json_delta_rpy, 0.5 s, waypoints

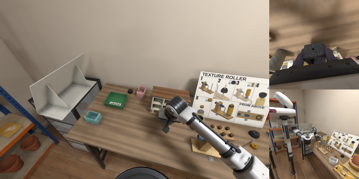R 637 -114 72, 33 -3 -94, 9 100 0, 56. Base. Camera 254 14 617, 75 12 -65, 16 -99 0

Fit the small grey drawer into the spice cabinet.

{"arm": {"position": {"x": 9.1, "y": -2.3, "z": -0.5}, "rotation": {"roll": 0.2, "pitch": 0.0, "yaw": 0.3}, "grip": 0.42}, "base": {"forward": 0.0, "left": -0.1, "turn_left": 0.0}}
